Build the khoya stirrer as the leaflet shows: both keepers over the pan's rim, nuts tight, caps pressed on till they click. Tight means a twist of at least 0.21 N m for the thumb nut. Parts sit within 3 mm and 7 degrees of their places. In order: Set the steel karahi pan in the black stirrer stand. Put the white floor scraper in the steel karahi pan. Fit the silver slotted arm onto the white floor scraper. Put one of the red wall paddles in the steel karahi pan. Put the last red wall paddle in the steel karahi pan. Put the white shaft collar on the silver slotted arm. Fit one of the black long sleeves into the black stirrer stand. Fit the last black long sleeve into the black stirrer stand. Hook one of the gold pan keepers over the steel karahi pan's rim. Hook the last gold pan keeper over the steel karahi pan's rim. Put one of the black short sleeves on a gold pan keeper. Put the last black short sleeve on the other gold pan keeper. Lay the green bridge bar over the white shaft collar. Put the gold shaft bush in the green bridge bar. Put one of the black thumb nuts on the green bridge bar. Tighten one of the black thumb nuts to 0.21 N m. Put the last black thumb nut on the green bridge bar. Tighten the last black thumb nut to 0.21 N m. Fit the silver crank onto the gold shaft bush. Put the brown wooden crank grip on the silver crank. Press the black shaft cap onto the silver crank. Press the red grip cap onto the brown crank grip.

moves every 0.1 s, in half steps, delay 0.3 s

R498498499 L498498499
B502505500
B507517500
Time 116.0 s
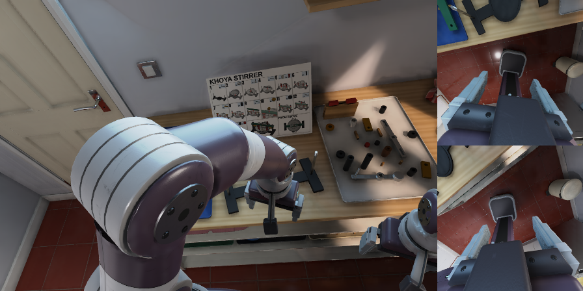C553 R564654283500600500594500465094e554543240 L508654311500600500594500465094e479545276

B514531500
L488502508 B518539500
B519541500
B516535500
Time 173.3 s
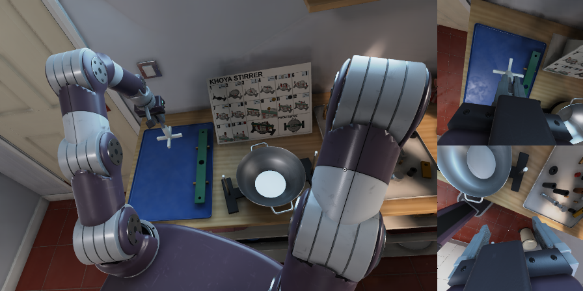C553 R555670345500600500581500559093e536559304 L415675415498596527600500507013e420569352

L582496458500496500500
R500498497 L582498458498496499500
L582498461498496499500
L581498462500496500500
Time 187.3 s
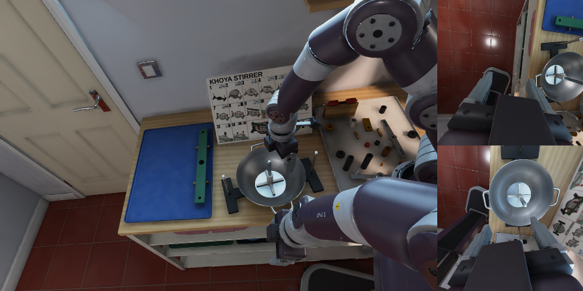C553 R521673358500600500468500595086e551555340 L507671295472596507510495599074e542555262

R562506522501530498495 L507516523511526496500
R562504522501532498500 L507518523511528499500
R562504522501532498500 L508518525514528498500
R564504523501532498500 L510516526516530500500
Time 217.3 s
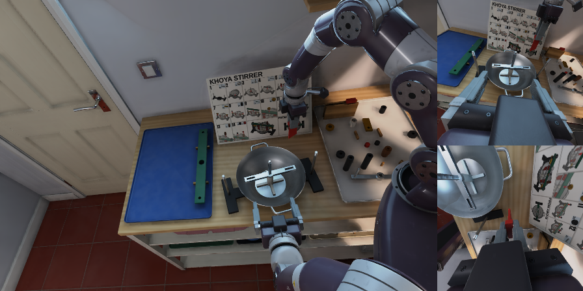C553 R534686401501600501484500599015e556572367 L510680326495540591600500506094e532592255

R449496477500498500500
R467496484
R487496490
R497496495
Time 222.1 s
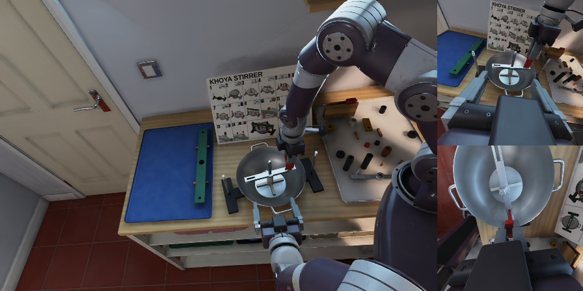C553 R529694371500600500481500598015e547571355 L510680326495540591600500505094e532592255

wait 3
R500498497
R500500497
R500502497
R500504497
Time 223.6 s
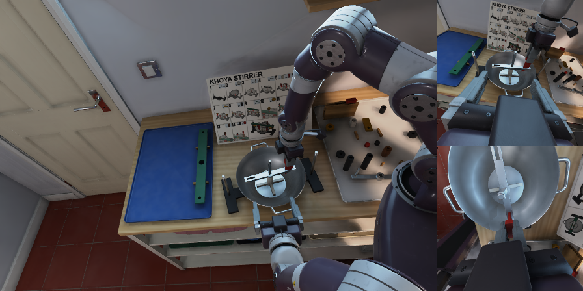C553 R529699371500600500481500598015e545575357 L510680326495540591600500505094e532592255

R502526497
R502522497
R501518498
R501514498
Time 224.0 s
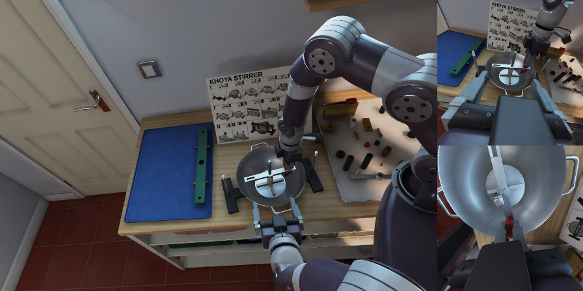C553 R528705371500600500481500598015e542580358 L510680326495540591600500505094e532592255

R501508498
R502504497
R502502497
hold
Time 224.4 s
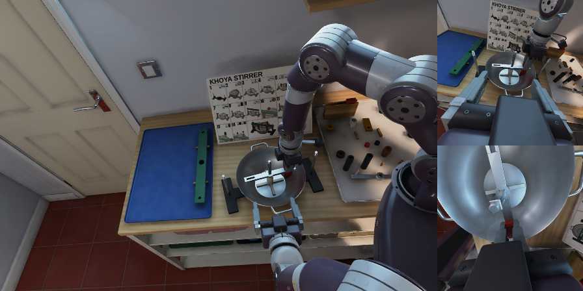C553 R528709371500600500481500598015e541584360 L510680326495540591600500505094e532592255

hold
hold
hold
hold
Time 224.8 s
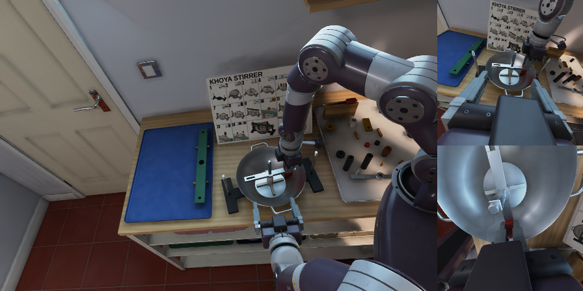C553 R529710371500600500481500598015e541585360 L510680326495540591600500505094e532592255

R502496497500500500514
R502494497500500500506
R501488498500500500513
R500478497
R501466496
R502456497
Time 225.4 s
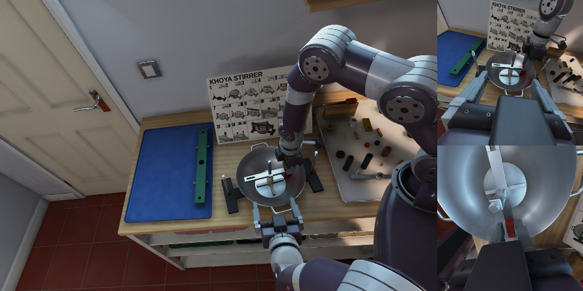C553 R529710371500600500481500598021e541584360 L510680326495540591600500505094e532592255

R502452497
R501454498
R503462500
R503474500
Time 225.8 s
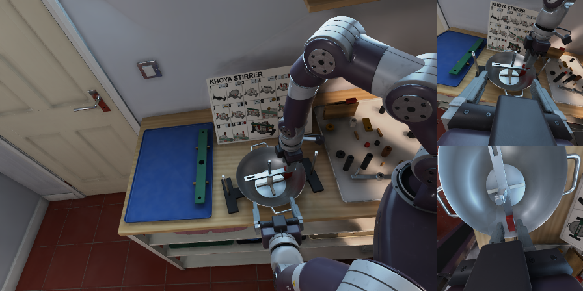C553 R529703370500600500481500598029e543579358 L510680326495540591600500505094e532592255

R501486498
hold
hold
R501498498
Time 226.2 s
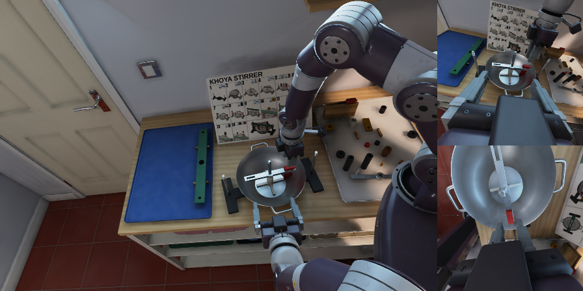C553 R529696371500600500481500598029e546572356 L510680326495540591600500505094e532592255

hold
R504496501
R508494509
R514490521500502500500
R521486537
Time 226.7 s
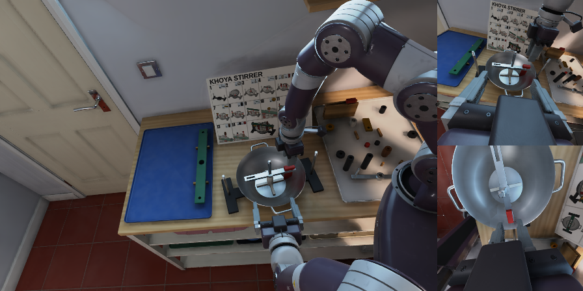C553 R529695371500600500481500598029e546572355 L510680326495540591600500505094e532592255

R533482552501504498500
R541480564501506498500
R548484569502506501500
R555492562502506501500
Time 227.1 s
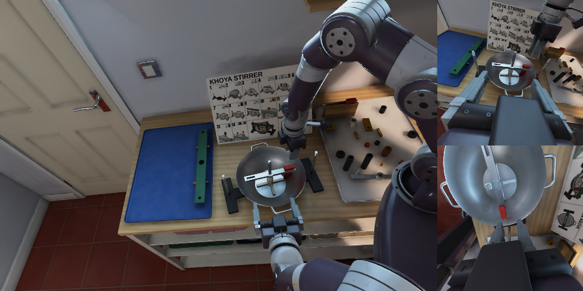C553 R532693377500600499482501598029e549571358 L510680326495540591600500505094e532592255

R562500557501506498500
R567506551
R571510546501504498500
R572512547503506500500
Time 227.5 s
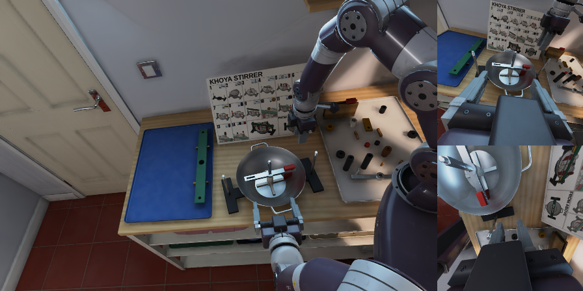C553 R543691391499600500487500599029e558570365 L510680326495540591600500505094e532592255

R572514547
R572514550501504498500
R572514550501504498500
R572514550501504498500
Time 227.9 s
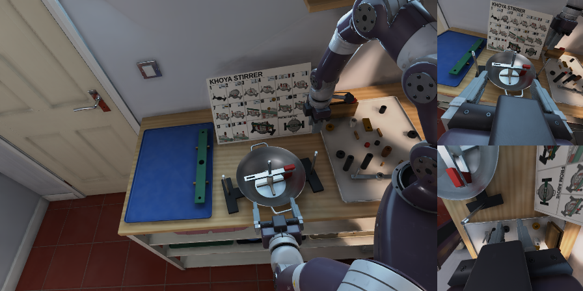C553 R557694402499600500490500600029e568573373 L510680326495540591600500505094e532592255

R574516549501504498500
R575516547501506498500
R574516549
R572516547503504500500
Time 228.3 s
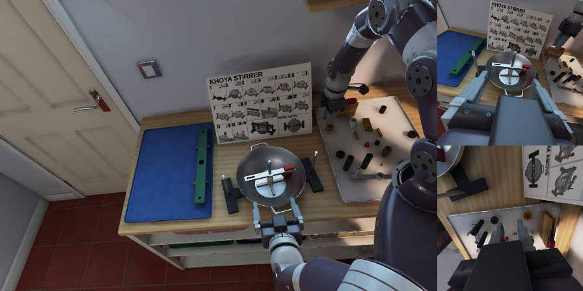C553 R572697413500600499493501600029e578578380 L510680326495540591600500505094e532592255

R569516548501504498500
R565516550501504498500
R555514549
R545512549503502500500
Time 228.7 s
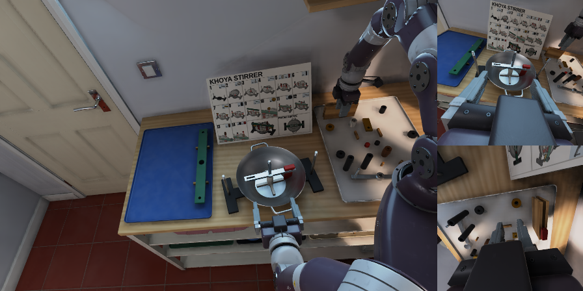C553 R588701424499600500496500600029e588584385 L510680326495540591600500505094e532592255

R537510550
R528510548
R521508545
R517508539
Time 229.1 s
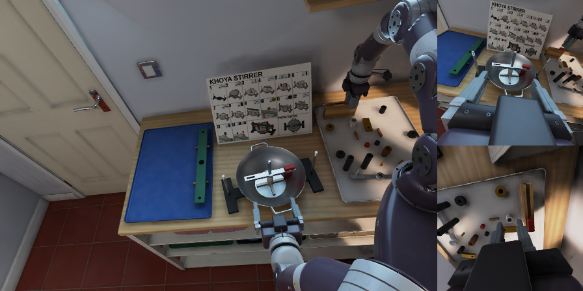C553 R599704435499600499498500600029e596592389 L510680326495540591600500505094e532592255

R515506530
R509504520
R504500511
hold
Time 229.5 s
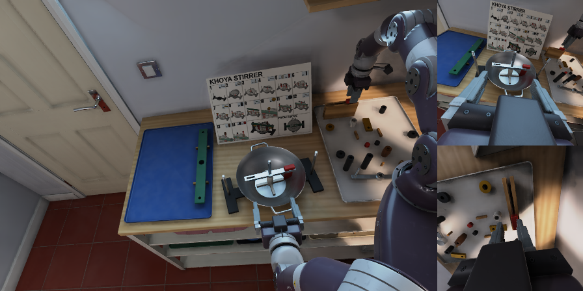C553 R603706444500600500498500600029e598601392 L510680326495540591600500505094e532592255

hold
hold
hold
R502502497
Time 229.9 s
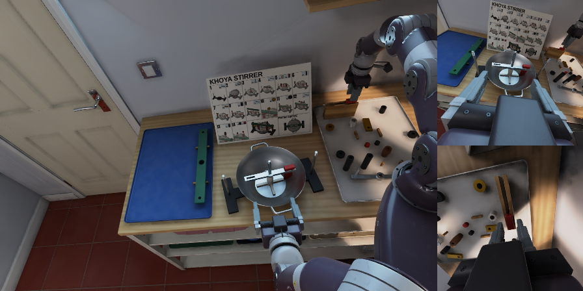C553 R604707447500600500498500600029e599605393 L510680326495540591600500505094e532592255

R502506497
R502514497
R502518497
R502520494
R501520496
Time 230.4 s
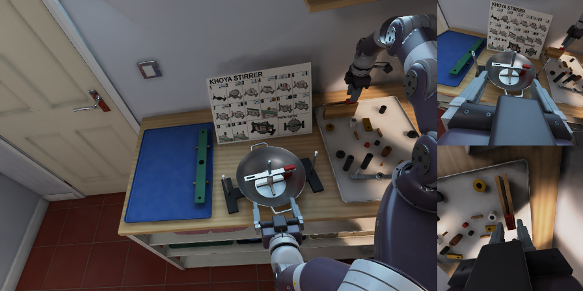C553 R604708447500600500498500600029e599605393 L510680326495540591600500505094e532592255

R501516496
R500510497
R501502498
hold
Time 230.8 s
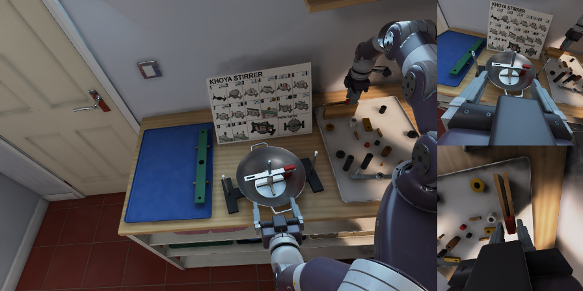C553 R604712446500600500498500600029e599609394 L510680326495540591600500505094e532592255

hold
R500498497
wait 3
R500498497
hold
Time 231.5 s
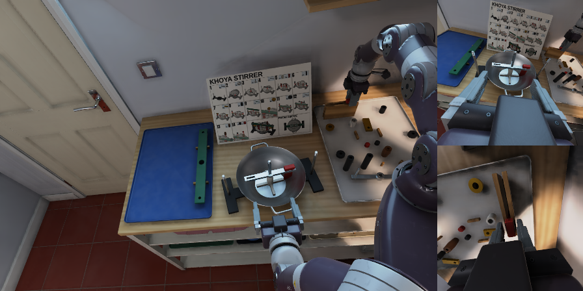C553 R604714446500600500498500600029e599610394 L510680326495540591600500505094e532592255

hold
hold
R500496497500500500471
hold
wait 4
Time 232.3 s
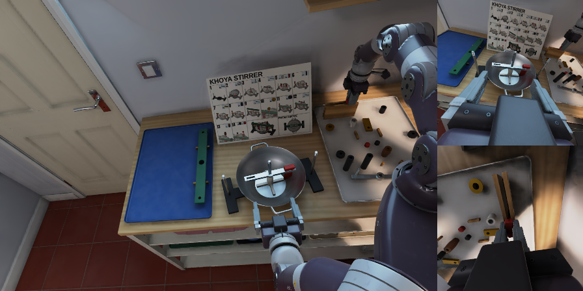C553 R604714446500600500498500600015e599610394 L510680326495540591600500505094e532592255

R501492498
R501484498
R500470497
R500460497
R501454498
R501454496
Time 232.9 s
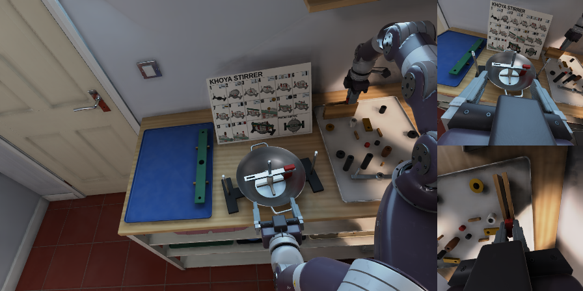C553 R604712447500600500498500600015e599609394 L510680326495540591600500505094e532592255

R500452497
R500452497
R500454500
R500460497
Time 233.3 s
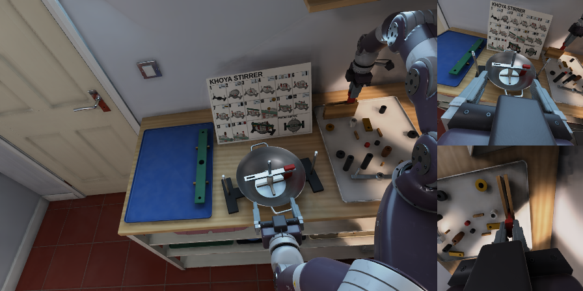C553 R604703446500600500498500600015e599602393 L510680326495540591600500505094e532592255

R501470493
R501478486
R500488474
R495492468
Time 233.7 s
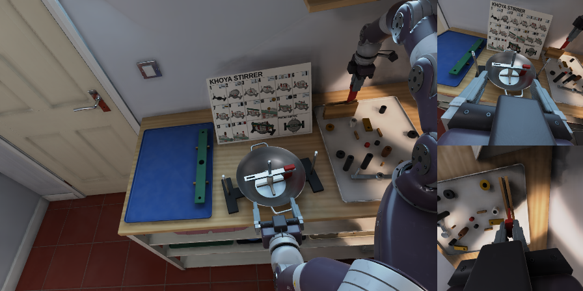C553 R604694447500600500498500600015e599595391 L510680326495540591600500505094e532592255

R483492461
R467490455
R446490449
R430488447
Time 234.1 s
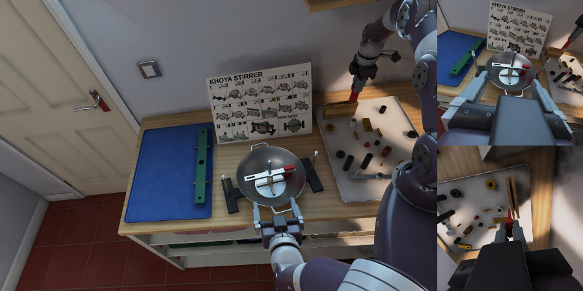C553 R603692441500600500498500600015e598590389 L510680326495540591600500505094e532592255

R423488446
R423488446
R424486444
R427486444
